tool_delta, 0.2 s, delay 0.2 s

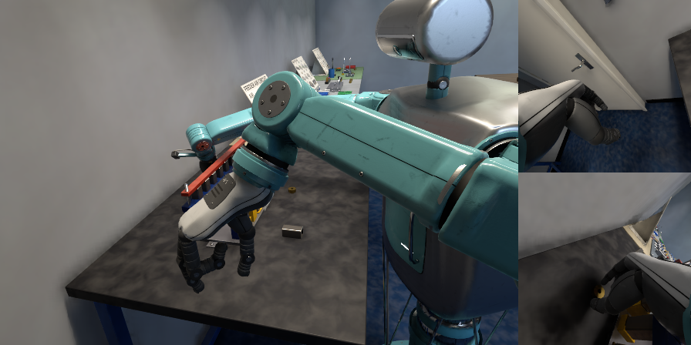R -211 479 1072, 0 100 0, 10 0 99, 20, tips 15 23 125, 15 71 126, 7 44 74. L -73 279 335, 0 100 1, 92 0 38, 28, tips 15 -17 124, 15 -76 126, 7 -43 74. Base. Camera 502, -3 39 92, 100 8 0

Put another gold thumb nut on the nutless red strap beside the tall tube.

R500500507500500500480t500509500i500491500m500500500 L500500500500500500501t500500500i500500500m500500500 B500500500
